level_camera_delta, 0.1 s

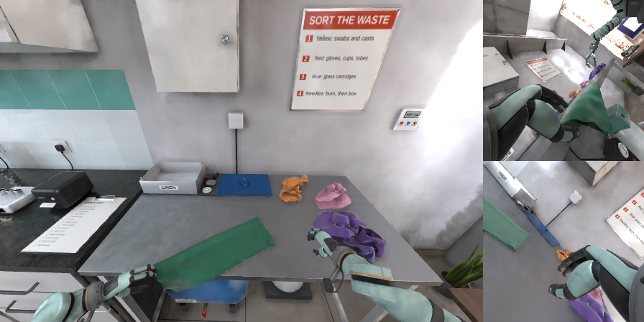R 246 522 337, -7 90 42, -16 -43 89, 26, tips 13 20 105, 18 59 105, 3 59 105. L -296 589 259, 61 70 38, -59 72 -37, 40, tips 13 -13 105, 18 -66 105, 3 -66 105. Base. Head 2 27. Camera 599, 0 49 87, 100 0 0

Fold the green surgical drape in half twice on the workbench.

R500499500500500500501t500499500i500500500 L501502505500503500501t500500500i500499500m500499500
